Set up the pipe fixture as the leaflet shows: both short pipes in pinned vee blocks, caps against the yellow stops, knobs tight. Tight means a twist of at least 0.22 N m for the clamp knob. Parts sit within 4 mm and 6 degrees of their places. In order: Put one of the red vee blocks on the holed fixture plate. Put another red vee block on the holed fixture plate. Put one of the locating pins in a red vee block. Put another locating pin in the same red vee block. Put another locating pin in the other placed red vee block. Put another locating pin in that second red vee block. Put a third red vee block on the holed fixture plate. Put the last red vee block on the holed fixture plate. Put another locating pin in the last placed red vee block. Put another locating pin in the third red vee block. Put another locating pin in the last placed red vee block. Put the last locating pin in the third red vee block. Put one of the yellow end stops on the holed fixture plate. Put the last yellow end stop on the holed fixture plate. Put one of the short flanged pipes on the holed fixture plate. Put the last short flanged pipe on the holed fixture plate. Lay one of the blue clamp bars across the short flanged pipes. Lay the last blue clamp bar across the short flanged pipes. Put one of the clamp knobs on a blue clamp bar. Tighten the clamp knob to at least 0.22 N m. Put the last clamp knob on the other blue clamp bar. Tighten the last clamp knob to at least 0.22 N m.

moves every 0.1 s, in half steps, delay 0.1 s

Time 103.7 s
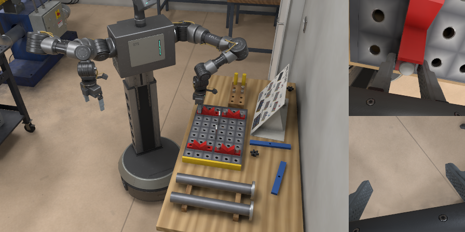C540 R385769601500600500576500435110e328689621 L525834663500600500476500403034e577735674

Re500500500 L500472503500504500500e501470501
L507448507500510500500e509448511
L530442526500520500500
L556454545500532500500
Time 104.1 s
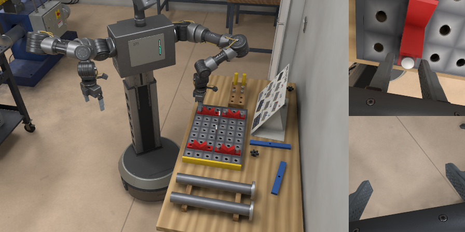C540 R385769600500600500576500435110e328689621 L526827664500600500472500404037e578731675

L577476562500538500500
L585490567500540500500
L585502570500540500500
L582506567500540500500
